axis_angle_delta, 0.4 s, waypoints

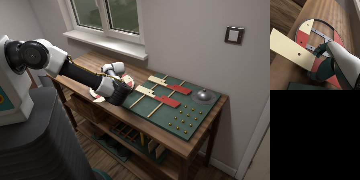R 353 -411 64, -10 -5 -99, 88 46 -11, 50, tips 15 14 124, 24 79 125, 6 79 125, -10 43 56, -22 42 51. Base. Camera -659 -458 814, 79 -7 -60, -17 -98 -11

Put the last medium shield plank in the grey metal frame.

position: 3.9 3.1 -0.1; rotation: -0.01 0.05 -1.00 27.7; gripper: 3.6; thumb: 0.0 1.8 -0.3; index: -0.1 -0.9 -0.1; middle: 0.0 -0.9 -0.2; ring: 0.0 0.0 0.0; little: 0.0 0.0 0.0
base: 0.0 0.0 0.0
